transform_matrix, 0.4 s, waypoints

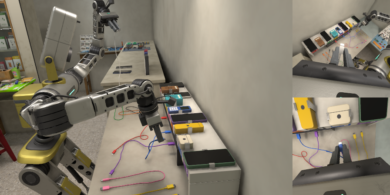R 507 -268 175, 25 4 -97, 14 -99 0, 11. L 316 330 534, 51 -57 -65, -75 -67 -1, 15. Base. Camera 472 -953 610, -1 93 -37, 100 -1 -6
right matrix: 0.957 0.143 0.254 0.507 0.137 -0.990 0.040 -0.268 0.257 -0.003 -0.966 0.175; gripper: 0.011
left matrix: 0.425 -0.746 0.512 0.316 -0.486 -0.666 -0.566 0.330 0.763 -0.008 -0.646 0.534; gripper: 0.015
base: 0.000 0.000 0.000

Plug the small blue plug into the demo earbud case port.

right matrix: 0.965 0.041 0.261 0.547 0.039 -0.999 0.011 -0.269 0.261 -0.001 -0.965 0.158; gripper: 0.000
left matrix: 0.426 -0.746 0.512 0.317 -0.486 -0.666 -0.566 0.330 0.763 -0.008 -0.646 0.534; gripper: 0.000
